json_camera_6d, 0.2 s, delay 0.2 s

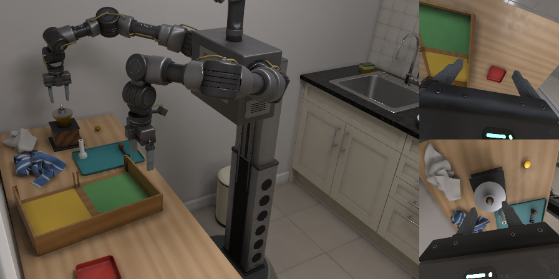R -674 -183 1869, -5 87 49, 87 -20 45, 56. L -210 54 1285, -4 87 49, 53 43 -73, 110. Base. Camera 1010, 5 -87 -49
{"right": {"position": [-0.674, -0.183, 1.869], "rotation": [-0.491, -0.444, 0.750, 0.870, -0.205, 0.448], "gripper": 0.056}, "left": {"position": [-0.210, 0.054, 1.285], "rotation": [0.846, -0.226, 0.483, 0.531, 0.435, -0.727], "gripper": 0.110}, "base": [0.000, 0.000, 0.000]}

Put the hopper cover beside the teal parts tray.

{"right": {"position": [-0.674, -0.180, 1.871], "rotation": [-0.490, -0.446, 0.749, 0.870, -0.204, 0.448], "gripper": 0.056}, "left": {"position": [-0.209, 0.054, 1.285], "rotation": [0.846, -0.226, 0.483, 0.531, 0.435, -0.727], "gripper": 0.110}, "base": [0.000, 0.000, 0.000]}
